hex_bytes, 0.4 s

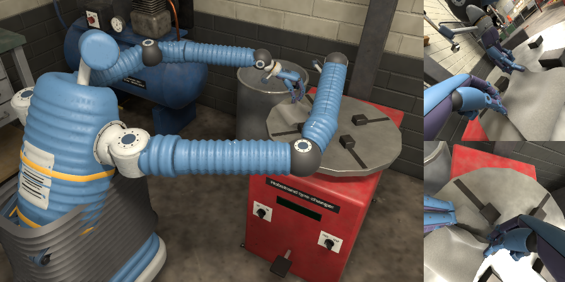R 407 866 1275, -57 82 -10, 78 58 24, 0, tips 13 33 144, 25 45 144, 6 47 143, -9 36 58. L 354 868 1382, 30 95 -9, -95 31 11, 1, tips 17 -33 145, 22 -53 140, 6 -45 144, -9 -36 57. Camera 1584, -1 62 78, 100 1 0

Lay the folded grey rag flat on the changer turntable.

7EF8527F4800800800FFF8008008008008008008008008008008008008067C47CD9B373E85FFFF800800800800800800800800800800800800
